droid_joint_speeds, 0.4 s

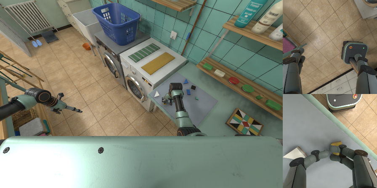R joints 11 -1 79 -1 -90 -83, 477 -232 31, 0 0 -100, 12 99 0, 0, tips 0 -10 129, 12 6 131, -12 7 131. L joints -30 80 103 73 -64 104, 346 512 156, 0 0 -100, 0 -100 0, 126, tips 0 75 145, 12 -74 147, -12 -74 147. Torso joints 856. Base. Camera 119 2 801, 50 0 -87, 0 -100 0

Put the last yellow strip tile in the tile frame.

[0.04, -0.04, -0.07, -0.04, 0.03, -0.10, 0.71, 0.000, -0.036, 0.005, 0.000, 0.043, 0.000, 0.000, 0.040, 0.000, 0.00, 0.00, 0.00, 0.00, 0.00, 0.00, 0.00, 0.000, 0.000, 0.000, 0.000, 0.000, 0.000, 0.000, 0.000, 0.000, 0.000, 0.000, 0.000, 0.000]
